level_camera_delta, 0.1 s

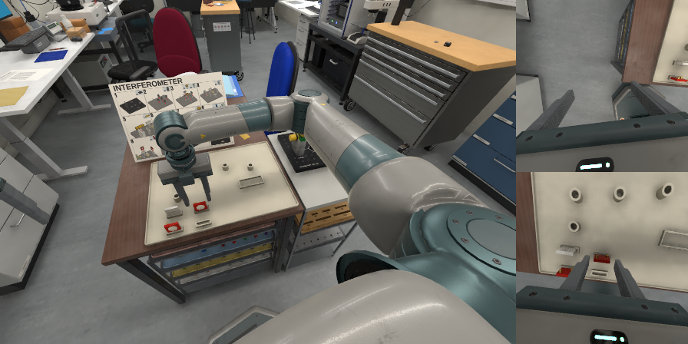R -189 527 363, 0 100 0, 96 0 28, 56. L -540 402 191, 0 100 0, 87 0 50, 128. Camera 1339, 0 74 67, 100 0 0

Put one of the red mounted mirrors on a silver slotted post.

R500501500 L500500500500500500500
